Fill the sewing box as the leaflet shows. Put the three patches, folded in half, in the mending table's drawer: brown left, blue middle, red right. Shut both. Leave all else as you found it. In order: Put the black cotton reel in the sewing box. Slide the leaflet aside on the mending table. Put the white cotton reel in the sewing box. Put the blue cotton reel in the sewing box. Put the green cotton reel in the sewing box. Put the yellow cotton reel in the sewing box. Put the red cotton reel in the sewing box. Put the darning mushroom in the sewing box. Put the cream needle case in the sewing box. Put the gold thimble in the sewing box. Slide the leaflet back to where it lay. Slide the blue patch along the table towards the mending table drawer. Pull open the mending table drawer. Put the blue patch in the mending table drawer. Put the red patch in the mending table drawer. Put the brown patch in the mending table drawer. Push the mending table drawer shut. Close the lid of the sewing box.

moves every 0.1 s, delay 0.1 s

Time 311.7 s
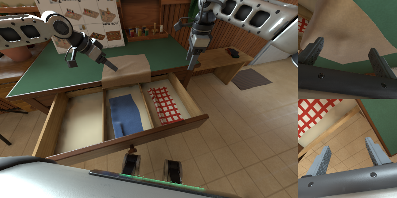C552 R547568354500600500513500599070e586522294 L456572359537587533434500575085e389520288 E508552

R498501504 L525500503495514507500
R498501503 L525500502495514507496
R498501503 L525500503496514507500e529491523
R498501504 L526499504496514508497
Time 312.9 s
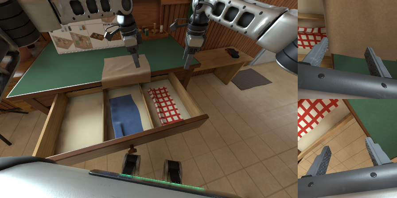C552 R544570359500600500514500599070e580523297 L487571364514599501491501600074e429515312 E508552

R498501503 L523498505501513507500
R499501502 L519499505501511507500
R500501502 L513500504501507505500
R499501502 L508500502501504503500
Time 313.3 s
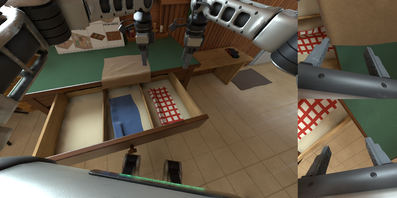C552 R543570360500600500514500599070e578523297 L497570366503600499511501599070e446515314 E508552

R499500501 L503500501
L501500500500501500500
hold
hold
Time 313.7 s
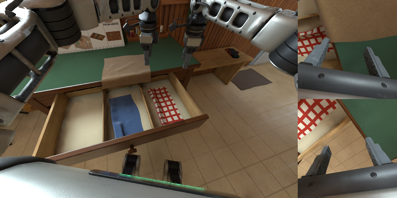C552 R543571361500600500514500599070e577523298 L499570367500600500515500599070e450516314 E508552

B500500501
B500500509
B500500525
R498500500 L499500501 B500500541
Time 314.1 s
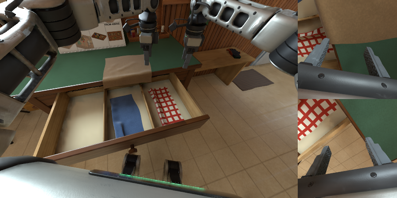C552 R543570361500600500514500599070e577523298 L499570367500600500515500599070e450516314 E508552

L498500501 B500500554
Le500496499 B500500563
R499500500 B500500567
B500500565
